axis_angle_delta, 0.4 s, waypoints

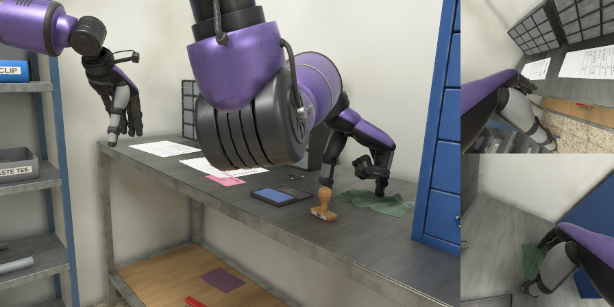R 603 -739 905, 0 0 -100, 29 -96 0, 86, tips 27 5 217, 26 159 219, 11 76 130, -17 70 116, -37 68 105. L 764 -25 1007, 0 0 -100, -100 0 0, 168, tips 26 19 216, 37 -182 218, 7 -183 219, -22 -184 213, -49 -181 180. Camera -349 -502 1207, 97 11 -22, 11 -99 1

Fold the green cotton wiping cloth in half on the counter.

right position: 0.0 0.2 -0.4; rotation: 0.83 0.50 -0.26 0.5; gripper: 8.4; thumb: 0.0 0.3 0.1; index: 0.0 0.0 0.1; middle: 0.0 0.0 0.0; ring: -0.1 0.0 0.0; little: 0.1 0.0 0.0
left position: 0.0 0.0 0.0
